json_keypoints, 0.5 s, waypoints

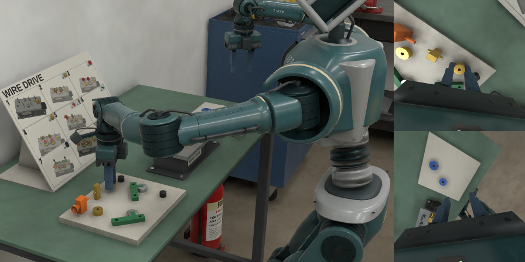R 387 -332 186, 0 0 -100, -77 -64 0, 45. L 521 266 22, 0 1 -100, 34 -94 0, 25. Base. Camera -234 1415 791, 37 -83 -41, -91 -42 3
{"right": {"points": [387.1, -332.2, 306.4, 411.8, -311.1, 186.5, 362.1, -352.3, 186.4]}, "left": {"points": [521.2, 265.0, 142.0, 529.0, 244.7, 21.9, 513.9, 286.6, 22.1]}, "base": [0.0, 0.0, 0.000]}

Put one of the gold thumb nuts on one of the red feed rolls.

{"right": {"points": [386.8, -332.3, 306.5, 411.5, -311.2, 186.6, 361.9, -352.4, 186.4]}, "left": {"points": [521.2, 264.9, 193.4, 524.8, 256.0, 73.4, 518.0, 274.8, 73.5]}}
